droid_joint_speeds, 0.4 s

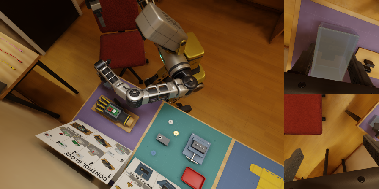R joints -16 143 45 77 -41 112 -153, 372 -281 1130, 0 0 -100, 0 100 0, 110. L joints 102 2 -100 72 -75 84 -66, 466 -47 811, 0 0 -100, -71 71 0, 55. Torso joints 229. Base. Camera 336 496 1778, -5 -36 -93, -94 32 -8

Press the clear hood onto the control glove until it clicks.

[0.00, 0.01, 0.00, 0.00, 0.00, 0.00, 0.00, 0.00, 0.30, 0.14, 0.18, -0.05, 0.22, 0.33, 0.23, 0.59, 0.000, 0.000, 0.000, 0.000]
